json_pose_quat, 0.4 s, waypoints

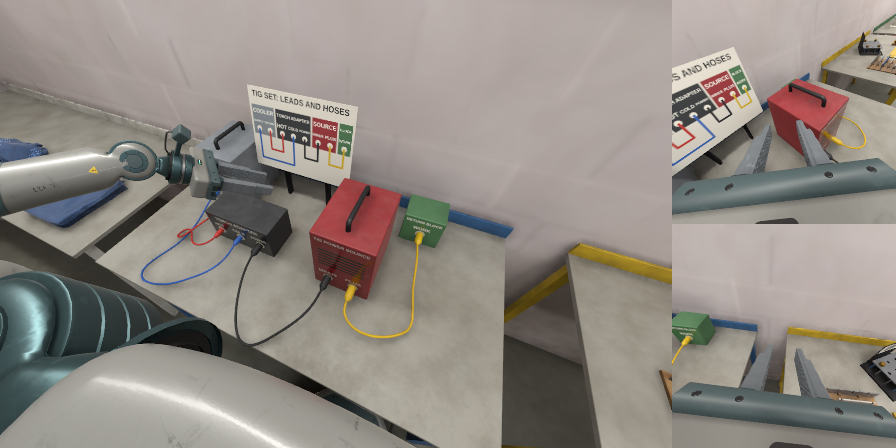R 523 -519 1227, 84 0 -54, 0 -100 0, 40. L 488 405 1227, 65 -54 -53, -64 -77 0, 46. Base. Head 25 50. Camera 122 32 1649, 58 27 -77, 42 -91 0
{"right": {"position": [0.523, -0.519, 1.227], "rotation": [0.001, -0.876, 0.002, -0.482], "gripper": 0.040}, "left": {"position": [0.488, 0.405, 1.227], "rotation": [0.165, 0.823, -0.297, 0.455], "gripper": 0.046}, "base": [0.000, 0.000, 0.000], "head": [0.435, 0.873]}

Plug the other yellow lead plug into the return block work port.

{"done": true}
